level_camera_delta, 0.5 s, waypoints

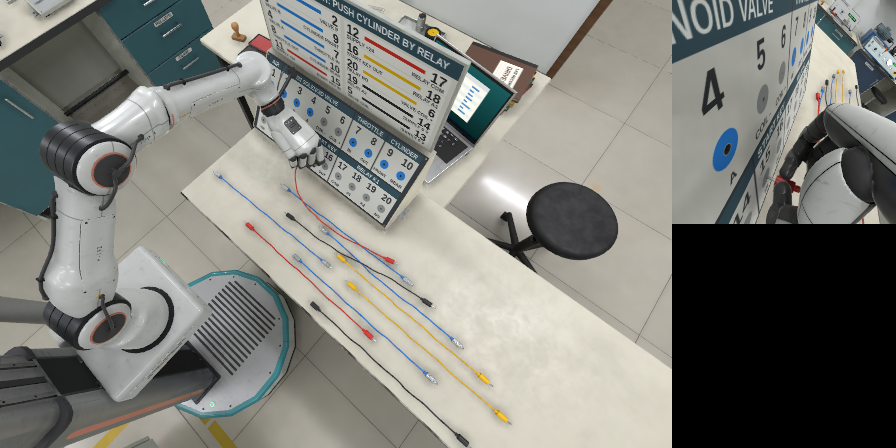R -130 820 526, -4 100 -5, 74 0 -67, 0, tips 25 53 154, 26 79 156, 9 65 88, -14 61 79, -32 59 72. Base. Camera 892, -4 93 36, 100 5 0

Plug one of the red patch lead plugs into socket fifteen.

R501501502501500500500t502513494i502488493m500499501r500501499l500501499 B500500500
